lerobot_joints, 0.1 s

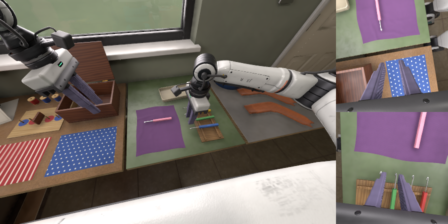R joints 76 43 -80 111 -100 93 -22, 421 -167 63, 1 1 -100, 100 0 1, 28. L joints 119 50 -110 105 -64 79 -40, 442 188 202, 0 -21 -98, -100 1 -1, 32. Torso joints 304. Base. Head -10 52. Camera 144 -13 496, 61 -11 -79, -17 -98 0
{"right_j1.pos": 76.3, "right_j2.pos": 42.8, "right_j3.pos": -80.4, "right_j4.pos": 111.4, "right_j5.pos": -99.7, "right_j6.pos": 93.3, "right_j7.pos": -22.4, "right_grip.pos": 22, "left_j1.pos": 119.0, "left_j2.pos": 50.0, "left_j3.pos": -109.6, "left_j4.pos": 105.1, "left_j5.pos": -64.2, "left_j6.pos": 78.8, "left_j7.pos": -39.6, "left_grip.pos": 25, "t1.pos": 304.4, "forward.pos": 0.0, "left.pos": 0.0, "turn_left.pos": 0.0, "pan.pos": -10.1, "tilt.pos": 52.0}

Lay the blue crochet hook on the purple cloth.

{"right_j1.pos": 75.1, "right_j2.pos": 50.1, "right_j3.pos": -79.9, "right_j4.pos": 115.7, "right_j5.pos": -99.4, "right_j6.pos": 92.7, "right_j7.pos": -25.2, "right_grip.pos": 22, "left_j1.pos": 119.0, "left_j2.pos": 49.9, "left_j3.pos": -109.6, "left_j4.pos": 105.1, "left_j5.pos": -64.2, "left_j6.pos": 78.8, "left_j7.pos": -39.6, "left_grip.pos": 25, "t1.pos": 304.4, "forward.pos": 0.0, "left.pos": 0.0, "turn_left.pos": 0.0, "pan.pos": -10.2, "tilt.pos": 52.0}
